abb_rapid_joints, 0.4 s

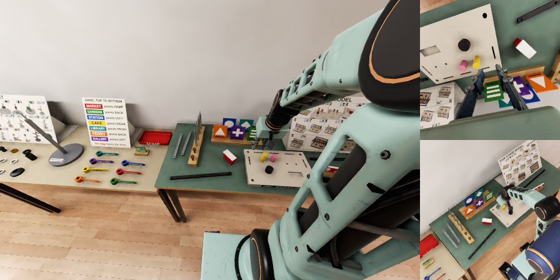R joints 0 5 -10 127 6 33 -15, 447 -62 135, 27 0 -96, 0 100 0, 34. Torso joints 280. Base. Camera 0 140 618, 70 4 -71, 6 -100 0
MoveAbsJ [0.3,4.7,-10.1,127.0,6.2,33.3,-14.8], vmax, fine, tool0;
g_MoveTo 34.4;
Set_torso [280.0];
Set_base [0.0,0.0,0.0];

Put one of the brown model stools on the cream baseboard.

MoveAbsJ [-11.5,8.6,-3.5,119.0,-1.6,42.7,9.2], vmax, fine, tool0;
Set_base [0.1,0.0,0.0];
